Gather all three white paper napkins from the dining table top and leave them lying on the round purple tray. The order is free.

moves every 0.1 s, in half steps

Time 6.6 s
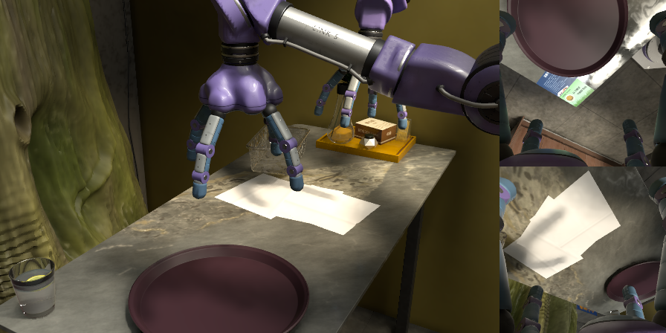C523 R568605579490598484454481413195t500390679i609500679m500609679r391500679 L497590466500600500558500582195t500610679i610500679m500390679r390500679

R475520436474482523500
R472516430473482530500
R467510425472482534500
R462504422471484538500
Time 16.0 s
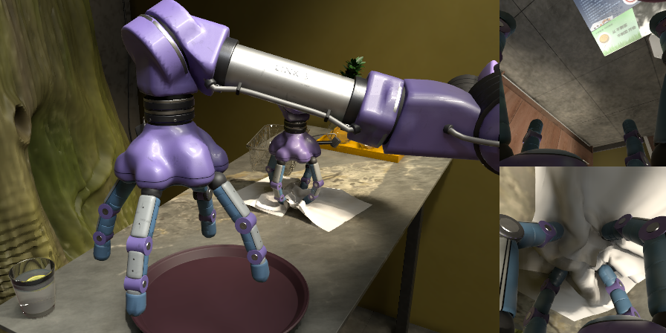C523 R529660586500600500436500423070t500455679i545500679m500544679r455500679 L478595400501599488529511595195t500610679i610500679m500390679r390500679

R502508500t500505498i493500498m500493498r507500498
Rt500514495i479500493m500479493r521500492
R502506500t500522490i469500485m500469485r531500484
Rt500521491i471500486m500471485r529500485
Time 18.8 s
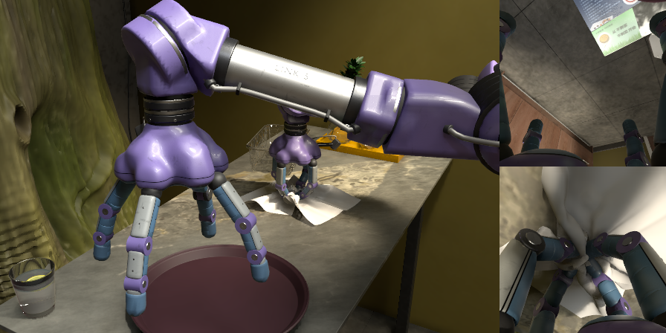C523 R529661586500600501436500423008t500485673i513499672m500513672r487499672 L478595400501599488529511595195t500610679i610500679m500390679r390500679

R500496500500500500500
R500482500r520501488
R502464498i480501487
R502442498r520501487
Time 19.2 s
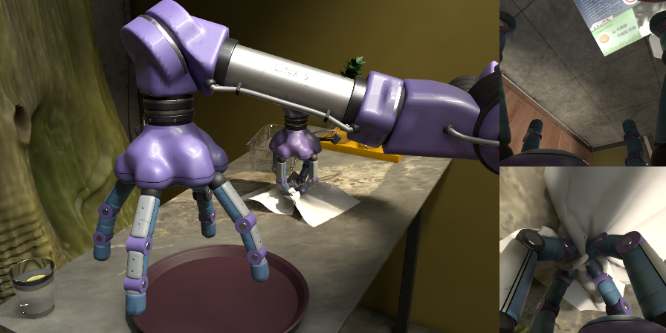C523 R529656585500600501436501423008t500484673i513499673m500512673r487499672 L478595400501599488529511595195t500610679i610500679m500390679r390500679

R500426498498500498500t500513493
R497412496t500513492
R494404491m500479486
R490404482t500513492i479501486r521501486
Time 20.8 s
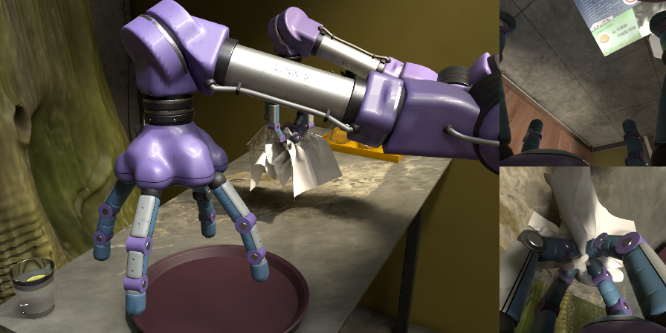C523 R523616572500600499436500423008t500485674i513499673m500513673r487500673 L478595400501599488529511595195t500610679i610500679m500390679r390500679

hold
hold
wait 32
R491500475
R480500447498500502500
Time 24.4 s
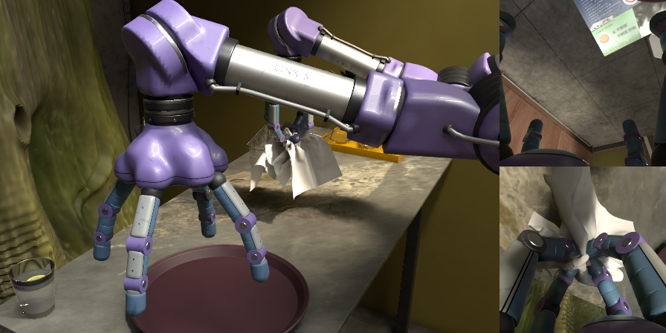C523 R523616571500600499436500423008t500485674i513499673m500513673r487500673 L478595400501599488529511595195t500610679i610500679m500390679r390500679

R471498422497500505500
R466498411497500505500
R463498403499500504500
R462498397497500505500
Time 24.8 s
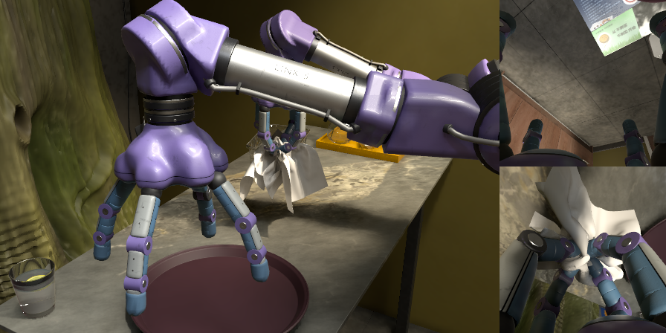C523 R517616555497600498436497423008t500485674i513499673m500513673r487500673 L478595400501599488529511595195t500610679i610500679m500390679r390500679

R464500397497500505500
R465502401497500507500
R464500401497498507500
R464498399497498507500
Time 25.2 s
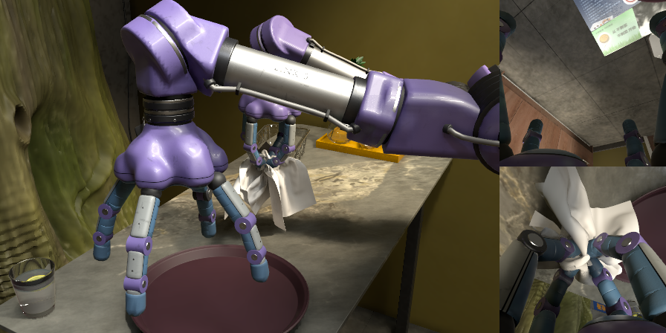C523 R508616531493600496437492423008t500485674i513499673m500513673r487500673 L478595400501599488529511595195t500610679i610500679m500390679r390500679

R464498397497500505500
R464500397497500505500
R462498397497500507500
R462500397497500507500
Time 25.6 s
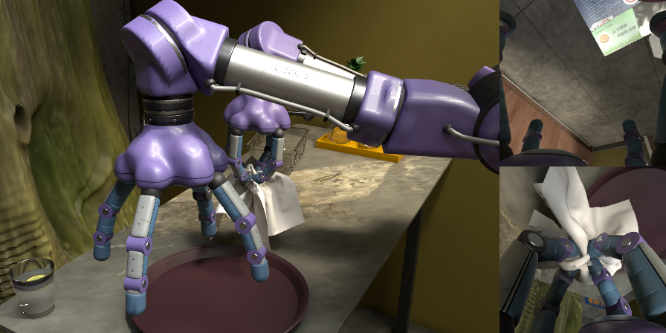C523 R499615509490599494437489423008t500485674i513499673m500513673r487500673 L478595400501599488529511595195t500610679i610500679m500390679r390500679

R460500400497500507500
R461502402497500507500
R463512403495500507500
R468528406495500507500
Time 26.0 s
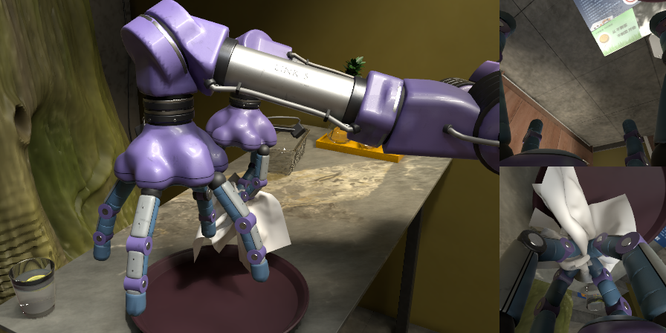C523 R491616488486599491438485423008t500485674i513499673m500513673r487500673 L478595400501599488529511595195t500610679i610500679m500390679r390500679

R473556424497500507500
R481580443497500507500
R490596469497500507500
R495602487497500507500
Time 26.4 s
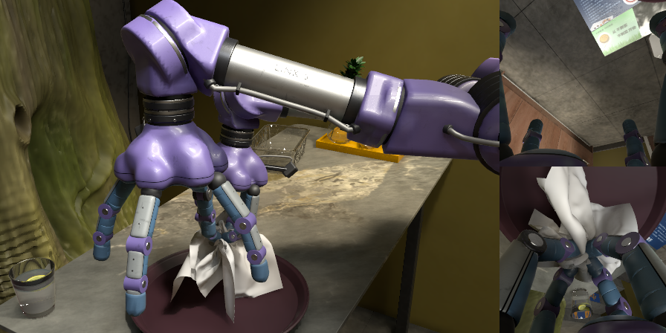C523 R486631475483598490439481423008t500485674i513499673m500513673r487500673 L478595400501599488529511595195t500610679i610500679m500390679r390500679

R498600498
R498590502499500504500
R501572504499502504500
R503554504499502504500
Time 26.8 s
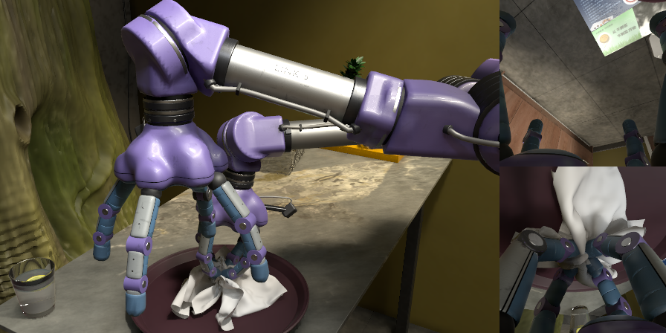C523 R486648474481598489439480423008t500485674i513499673m500513673r487500673 L478595400501599488529511595195t500610679i610500679m500390679r390500679

R501530504
hold
hold
hold
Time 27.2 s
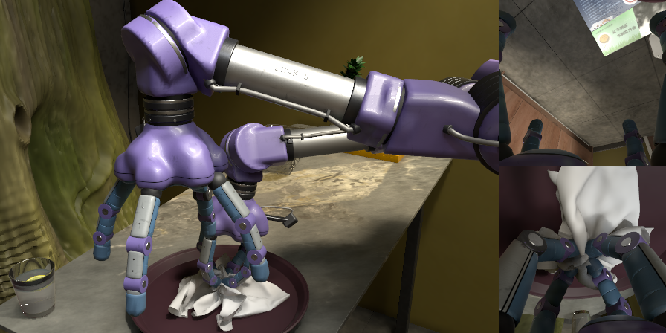C523 R486654474479597489439478424008t500485674i513499673m500513673r487500673 L478595400501599488529511595195t500610679i610500679m500390679r390500679

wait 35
Rt500514492i479501486m500479486r521500486
R500498502t500506496i489501493m500489493r510500493
Rt500484503i515501503m500515503r485500503
R500498500t500487504i515501505m500516505r484500505
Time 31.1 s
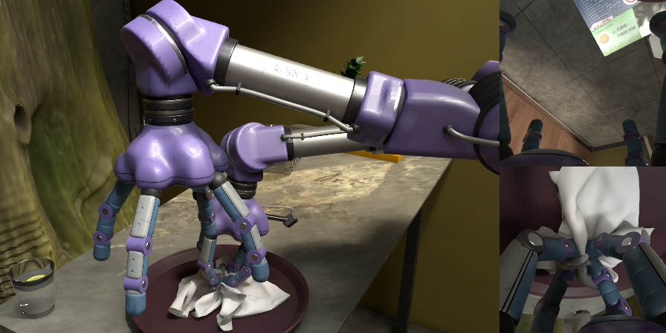C523 R486653475480597489439478424009t500484675i514499673m500513673r487499673 L478595400501599488529511595195t500610679i610500679m500390679r390500679

R500494500t500475504i529501506m500529506r470501506
R500490500t500491502i513500504m500513504r487501504
R500488500t500485500i517500501m500517501r483500501
R500482500t500479500i522500500m500522500r478500500
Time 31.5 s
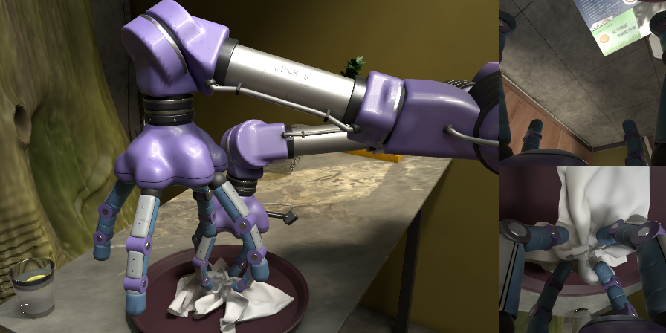C523 R486652475479597489439478424054t500462679i537500679m500537679r463500679 L478595400501599488529511595195t500610679i610500679m500390679r390500679

R500466502t500469500i532500500m500532500r468500500
R505448505502500498500t500474500i528500500m500528500r472500500
R511428512501500496500
R515414524503500493500
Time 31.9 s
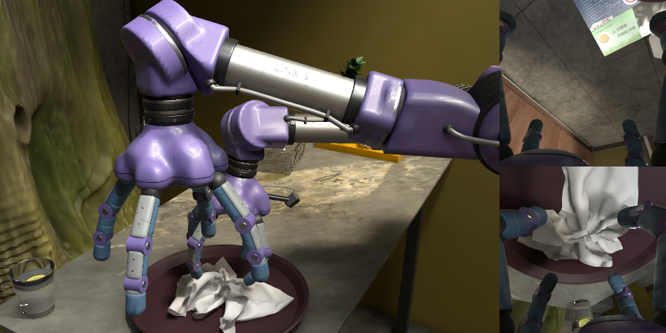C523 R487641476480597489439479424123t500428679i571500679m500571679r429500679 L478595400501599488529511595195t500610679i610500679m500390679r390500679

R521412545503500493500
R526418560503500493500
R527430576502500491500
R527440584504498491500
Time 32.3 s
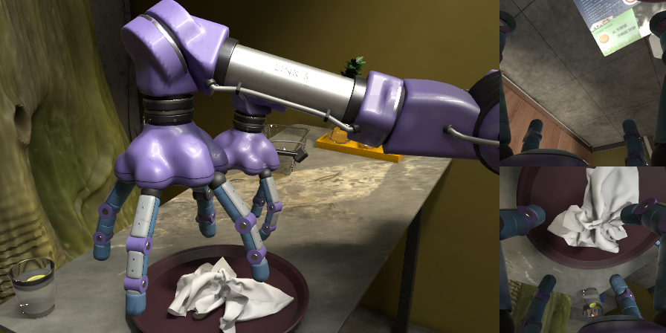C523 R492624488484598491438483424127t500427679i573500679m500573679r426500679 L478595400501599488529511595195t500610679i610500679m500390679r390500679

R527450588504498491500
R529458584503500493500
R524466573503500493500
R519474555
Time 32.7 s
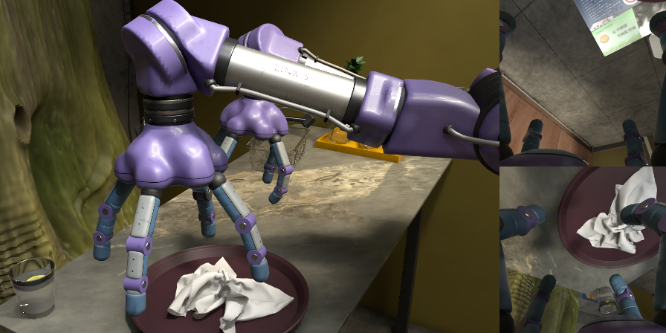C523 R499614505488599494438487423127t500427679i573500679m500573679r426500679 L478595400501599488529511595195t500610679i610500679m500390679r390500679

R508484531
R502496512
hold
hold
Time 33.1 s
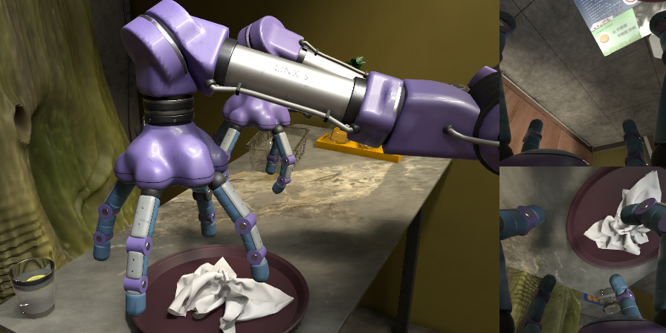C523 R500613509489599494438488423127t500427679i573500679m500573679r426500679 L478595400501599488529511595195t500610679i610500679m500390679r390500679

hold
hold
hold
hold
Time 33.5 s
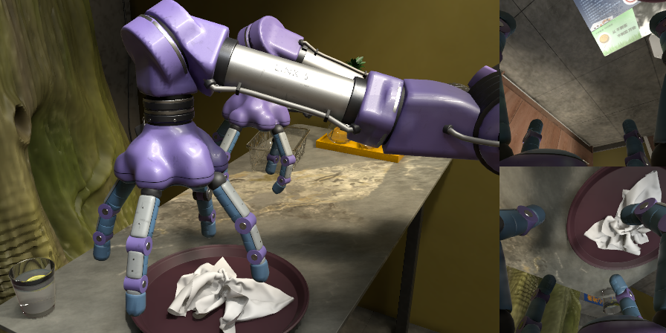C523 R500613509489599494438488423127t500427679i573500679m500573679r426500679 L478595400501599488529511595195t500610679i610500679m500390679r390500679

hold
hold
hold
hold
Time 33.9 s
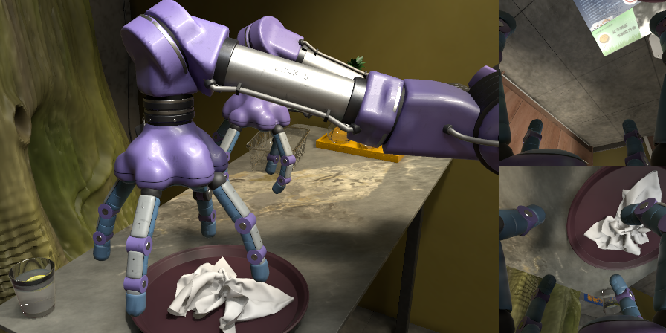C523 R500613509489599494438488423127t500427679i573500679m500573679r426500679 L478595400501599488529511595195t500610679i610500679m500390679r390500679

done
